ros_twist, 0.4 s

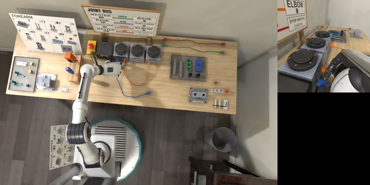R 729 -96 839, 51 -7 -86, -8 -100 4, 4, tips 25 47 155, 26 82 157, 9 64 89, -14 61 79, -31 59 72. Base. Camera 318 -272 2205, 14 1 -99, 5 -100 0

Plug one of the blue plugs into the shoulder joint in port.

twist: {linear: {x: -0.010, y: 0.000, z: -0.002}, angular: {x: 0.00, y: -0.04, z: 0.02}}
gripper: {position: 0.007}
thumb: {thumb_x: 0.000, thumb_y: -0.002, thumb_z: 0.000}
index: {index_x: 0.000, index_y: 0.007, index_z: 0.000}
middle: {middle_x: 0.000, middle_y: 0.000, middle_z: 0.000}
ring: {ring_x: 0.000, ring_y: 0.000, ring_z: 0.000}
little: {little_x: 0.000, little_y: 0.000, little_z: 0.000}
cmd_vel: {linear: {x: 0.000, y: 0.000}, angular: {z: 0.000}}
